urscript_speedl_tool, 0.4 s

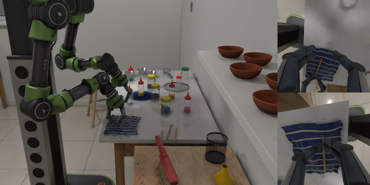R -122 691 1315, 0 100 -3, -100 0 8, 2, tips 0 -11 145, 12 8 147, -12 8 147. L -110 641 1489, 0 100 0, 100 0 9, 44, tips 0 31 145, 12 -30 146, -12 -30 146. Base. Camera 728, 0 37 93, 100 1 0

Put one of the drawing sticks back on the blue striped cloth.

speedl(in_tool([-0.003, 0.007, 0.006, 0.00, 0.02, 0.00]), a=5) # right
rq_move(255) # right
set_thumb([0.000, 0.000, 0.000]) # right
set_index([0.000, 0.000, 0.000]) # right
set_middle([0.000, 0.000, 0.000]) # right
speedl(in_tool([0.000, 0.000, 0.000, 0.00, 0.00, 0.00]), a=5) # left
rq_move(165) # left
set_thumb([0.000, 0.000, 0.000]) # left
set_index([0.000, 0.000, 0.000]) # left
set_middle([0.000, 0.000, 0.000]) # left
set_base([0.000, 0.000, 0.000])
